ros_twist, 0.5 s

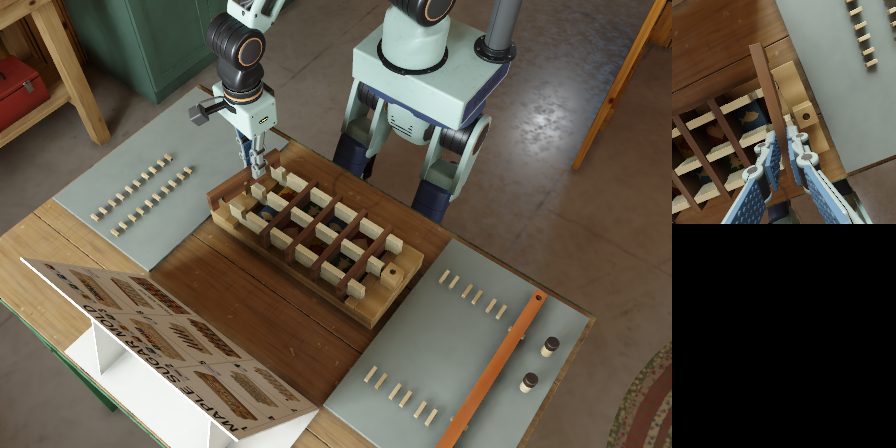R 446 -76 141, 1 0 -100, -16 -99 0, 11. Base. Camera 935 483 999, -46 -34 -82, -61 79 1

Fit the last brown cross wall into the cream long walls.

twist: {linear: {x: -0.044, y: 0.039, z: -0.020}, angular: {x: 0.00, y: 0.00, z: 0.27}}
gripper: {position: 0.006}
cmd_vel: {linear: {x: 0.000, y: 0.000}, angular: {z: 0.000}}
